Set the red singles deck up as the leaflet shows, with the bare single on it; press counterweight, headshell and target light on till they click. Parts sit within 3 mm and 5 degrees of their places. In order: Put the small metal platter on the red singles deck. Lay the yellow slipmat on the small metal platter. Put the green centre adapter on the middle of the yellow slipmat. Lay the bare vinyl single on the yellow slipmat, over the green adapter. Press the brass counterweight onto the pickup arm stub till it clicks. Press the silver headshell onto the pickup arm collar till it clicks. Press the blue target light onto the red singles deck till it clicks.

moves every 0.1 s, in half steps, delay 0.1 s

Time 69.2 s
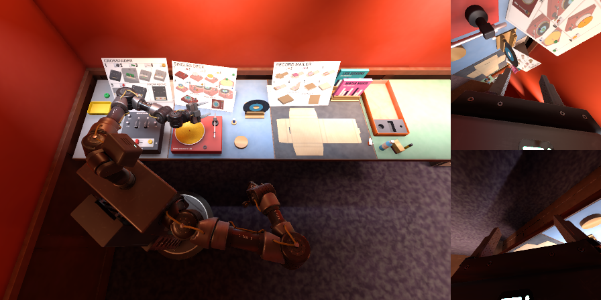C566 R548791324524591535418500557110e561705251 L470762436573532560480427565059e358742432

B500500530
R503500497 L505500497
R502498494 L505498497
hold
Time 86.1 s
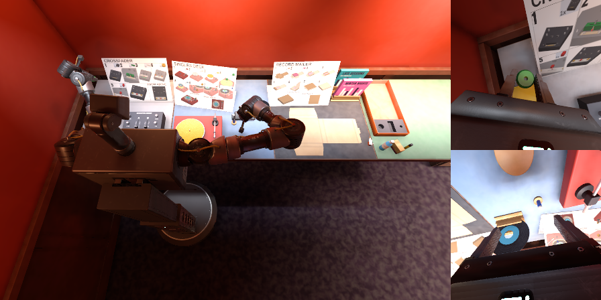C566 R525778426500591542400500499110e568697357 L288761488499585552587526459036e323756406

R500452500e500454500 L500454500e500454500
R501454498e500454500 L500454500e500456500
R500458500e500458500 L498458499e500458500
R500460500e499458502 L500460500e501460498
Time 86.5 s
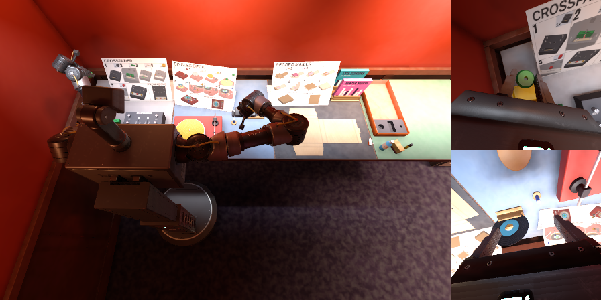C566 R525768426500591542400500499110e568688357 L288751488499585552587526459036e323747406

R500460500e499458502 L500460500e501458498
R500458500e500456500 L500458500e501458498
R500466500e499460502 L500466500e503460497
R500478500e499470502 L501480498e505472497
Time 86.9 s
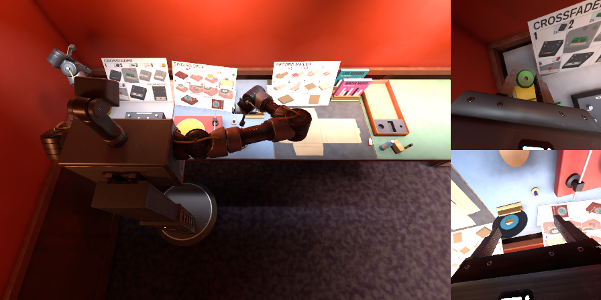C566 R525760427500591542400500499110e568679357 L288743488499585552587526459036e323739406

hold
L500498500
hold
hold
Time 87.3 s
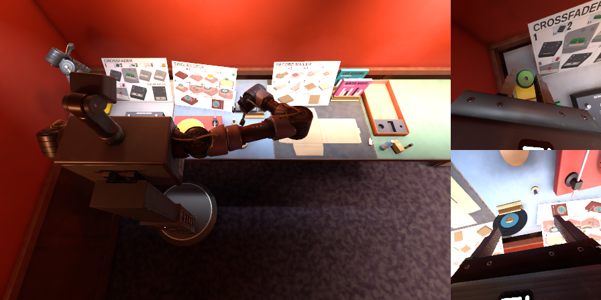C566 R525758427500591542400500499110e568676358 L288742488499585552587526459036e324735406

hold
L507496504507512511500
L517492512515524524500
L528490518519534536500
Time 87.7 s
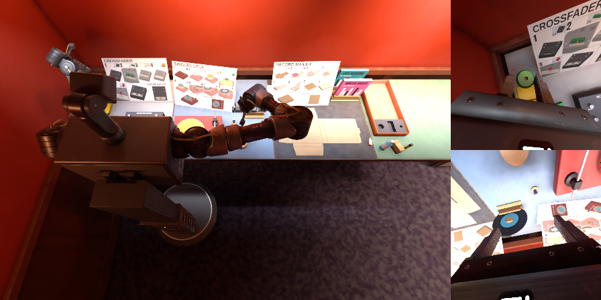C566 R525758427500591542400500499110e568676358 L289741489498584555584531455036e325735406

L535486522520540547500
L544484527521548558500
L550484527519552568500
L552484526517550573500
